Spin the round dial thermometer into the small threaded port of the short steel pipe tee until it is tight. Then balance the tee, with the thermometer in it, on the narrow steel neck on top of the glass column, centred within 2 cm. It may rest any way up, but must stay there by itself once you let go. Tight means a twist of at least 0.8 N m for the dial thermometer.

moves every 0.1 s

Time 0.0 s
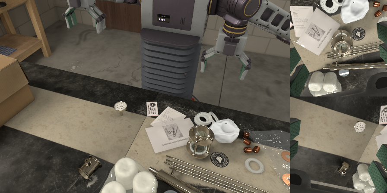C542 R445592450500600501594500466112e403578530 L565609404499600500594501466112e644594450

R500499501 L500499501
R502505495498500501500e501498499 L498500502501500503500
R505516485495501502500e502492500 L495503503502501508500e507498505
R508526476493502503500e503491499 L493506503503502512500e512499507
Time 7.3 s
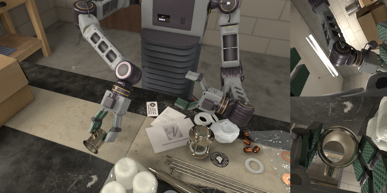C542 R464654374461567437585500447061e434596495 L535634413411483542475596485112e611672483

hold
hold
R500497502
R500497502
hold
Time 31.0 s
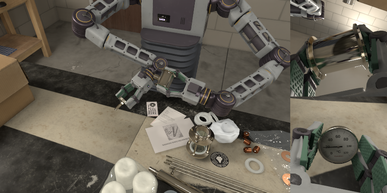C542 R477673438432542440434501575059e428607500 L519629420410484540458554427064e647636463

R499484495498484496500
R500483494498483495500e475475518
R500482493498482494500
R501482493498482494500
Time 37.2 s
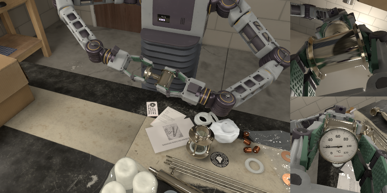C542 R501628428589515458458562434059e399590535 L519629420410484540458554427064e647637463

R505499499502500499500 L500498502497500501500
R502499500514503493500 L500498501483497508500
R501498501528505487500 L500498501467494516500
R501498501534506484500 L499498501459493519500
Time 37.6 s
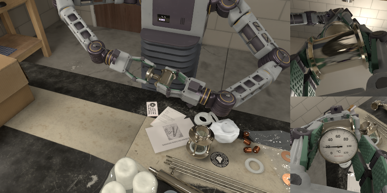C542 R503628427589515457463579451059e400588534 L519629420410483540456529415064e646639464

R501498501535506484500e505484493 L499498501458493520500
R501499501535506483500 L499499501457492520500
R501498502535506484500 L499498502458492520500
R501499502535506484500e507481493 L499499502458492520500
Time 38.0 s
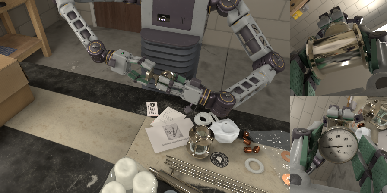C542 R503628427589516457482598500059e401582532 L519629420410483541468462413064e643645467

R501498502535506484500 L499498501458492520500
R501498501535505484500 L499498501458492519500
R501498501535505483500 L499497501458492520500
R502499502535506484500e509483492 L499498501457492520500
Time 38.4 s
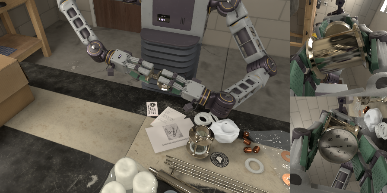C542 R502629427589516457508586550059e404575531 L519629420411482541495412452064e638652470

R502499502536506484500 L499498501457492520500
R502499502536505484500 L499498501458492520500
R501498502535505484500e511483491 L499497501458492520500
R502498503534505484500 L499497501458492519500
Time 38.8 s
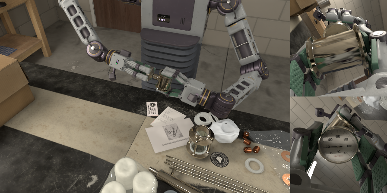C542 R503629427589517457532545584059e407568528 L519629420411482542526404514064e633658473

R502499502534505485500e513482490 L499497501460493519500
R502499502534505485500 L499497501460493519500
R502499502534505485500 L499497501460493519500
R502499502534505485500e514485490 L499497501459492519500e481512505
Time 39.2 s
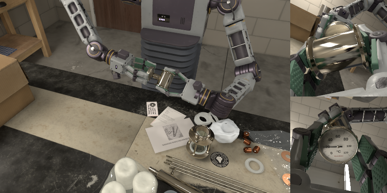C542 R503628428589517458543499590059e411562526 L519629420411483543542433561064e627662476

R501499502534505485500 L499497501459492520500
R502499502534505485500 L499497501460493520500
R502499502534505484500 L499497501460493519500
R501499502534505484500e506497494 L499497501460493519500
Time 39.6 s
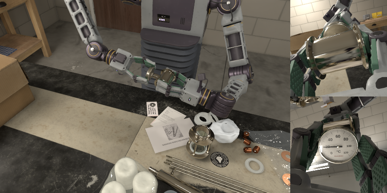C542 R503628428589517458544446572059e415557524 L519629420411484543545493589064e620667478

R501499502533505485500e503500496 L499497502460493520500
R501498502532505485500e502501496 L499496502461493519500
R501498502533505485500e502501496 L499496502461493519500
R502498501532505485500e502502496 L499497501461493519500
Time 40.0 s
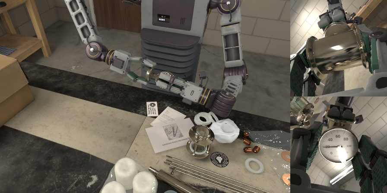C542 R503628428590517459531411533059e416557524 L519629420411485543529554579064e615669481

R502499502532505485500e502502496 L499498502461493519500
R501498501532505485500e501502496 L499497502462493519500
R501498501533506485500e501502497 L499496502461493519500
R501498501531506485500 L499497502463493518500
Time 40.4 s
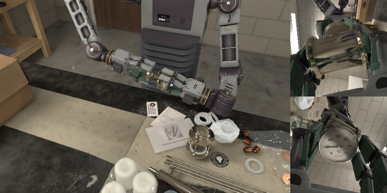C542 R503628428590516460508403479059e416557524 L519629420410485542498595530064e609672483

R501499501525505488500e501502497 L499497502469495515500
R501498501517503492500 L499497501479496511500
R501498501509501496500 L499497502489498506500
hold
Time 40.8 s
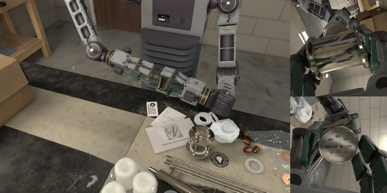C542 R503628428590516460495412453059e416556523 L519629420410485541482598497064e607673484

hold
R501499501500500500515
hold
hold
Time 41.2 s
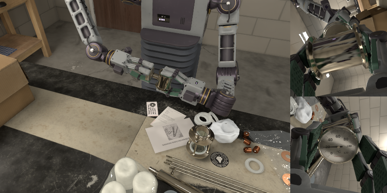C542 R503628428590516460494412452068e416556523 L519629420410485541481598496064e607673484

hold
hold
R501498502489498505500e489516503 L501497501510502495500
R501499502473495512500e475536510 L501497501525504488500
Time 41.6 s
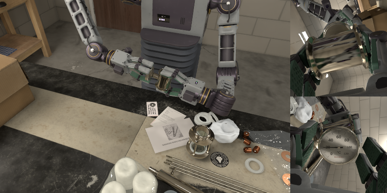C542 R504628428590516460497410457074e415559524 L519629420410485542484599502064e607672484

R499499501462494516500e473542512 L500498501535506484500
R498498500458494518500 L500498501538507483500
R499498501458493519500 L500498501538507483500
R501499501458493519500 L501498500539507482500
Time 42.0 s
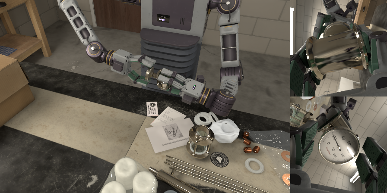C542 R503628428590516460524404516074e406572529 L519629420411485542511584553064e612671482

R501498501458493518500 L501498501539507482500
R500498501458493519500 L501498501539507482500e509495494
R499499502458493519500 L501498501539507482500
R500499502457492519500 L501498501540507482500
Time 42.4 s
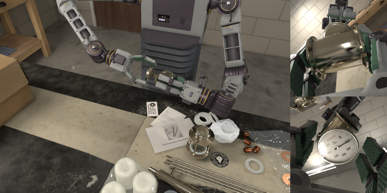C542 R503628428590516459540435564074e403580531 L519629420411484543533543584064e617668479

R500499501457492519500 L500498501539506482500
R500498501457493519500 L500498501540507481500
R500499501458493519500 L501497501540507482500
R501499501457493519500 L501498501540507482500
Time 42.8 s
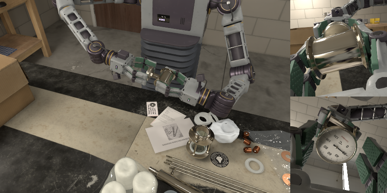C542 R503628428590516460541499591074e401588533 L519629420411484543546479586064e623665477

R500498501457493519500 L501499501539507482500
R500498502458493519500 L501498500539507482500
R500498501457492519500e499515501 L500498501540507481500e508491493
R501499501455492520500 L500498501541507481500
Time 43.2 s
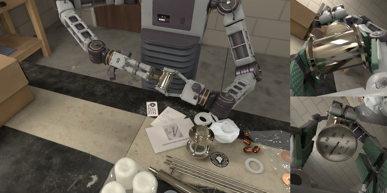C542 R503628428590516460518570569074e399595535 L519629419411483542537419546064e629661474

R500499501455492520500 L501498501542508481500
R500499502455492520500 L501498501542508481500
R500498501455492519500 L501498501541507481500
R501499501455492519500e501517501 L500499501541507480500
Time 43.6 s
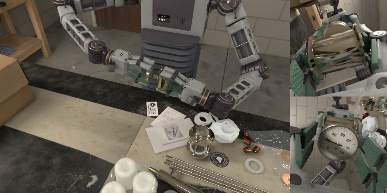C542 R503628428590516460491598519074e399603536 L519629419411482542516402492064e634656472

R500499501455493520500 L501499502542508480500
R500498501455493520500 L501498502542507481500
R500499501456492520500 L501498502541507481500
R500499501456492520500 L500497501541507481500
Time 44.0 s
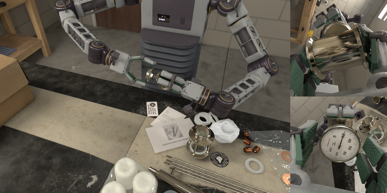C542 R503628428590516460462575446074e400610537 L519629420410483541482430431064e640650469

R500498501456492519500 L500498501541507481500
R501498501455492519500e504516499 L501498501541508481500
R501499501455492520500 L501498501541508481500
R500499501455492520500 L501498501541507481500
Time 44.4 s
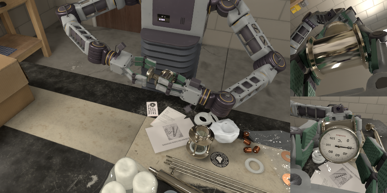C542 R503628427590516460458513410074e401616538 L519629420410483541460491409064e644643466

R500499502460493518500 L500498502537506483500
R500498501469495513500 L500497501528505487500
R500498501480497509500 L500497501519504492500
R500499501491499504500 L501498501509502496500
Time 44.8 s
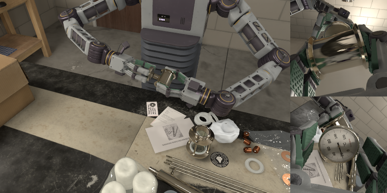C542 R503628428590516460467465412074e402622539 L519629420410484541456535417064e646638464

L500498501502500499500
hold
hold
L500498502
hold
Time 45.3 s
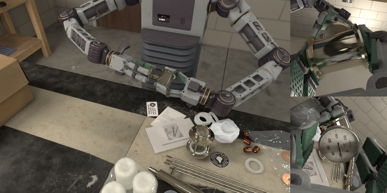C542 R503628428590516459468460414074e402622539 L519629420410484540457540419064e646638464

L501498502
hold
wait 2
R500498502500500500460
R500498502500500500460
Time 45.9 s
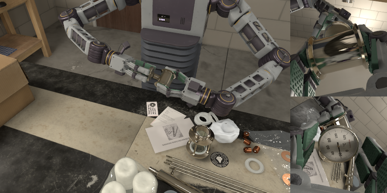C542 R503628428590516459468460414066e402622539 L519629420410484540457540419064e647638464

R500498501500500500460
R500499501500500500490
R500499501500500500490
R500499501500500500490
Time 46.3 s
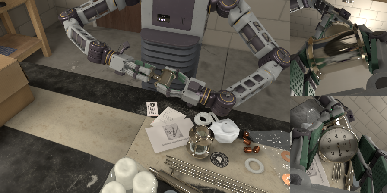C542 R503628428590516460468460414059e402622539 L519629420410484540457540419064e647638464

R500498501506501497500 L500497502494499503500
R500498501522504490500 L500498502478496511500
R500499501536506484500e497485496 L500498501464494517500
R500499501541507482500 L499498501459493520500
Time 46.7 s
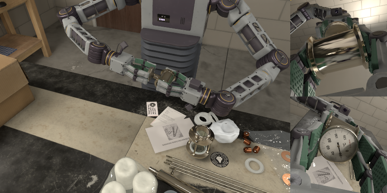C542 R503628428590515460460492409059e401619539 L519629420410484540458508410064e646641465

R501498501542507482500 L499498501459493520500
R501499502542507482500 L499498501459493520500e486520506
R501498502542507481500 L500498501458493519500
R501499502542506481500 L500498501458492520500
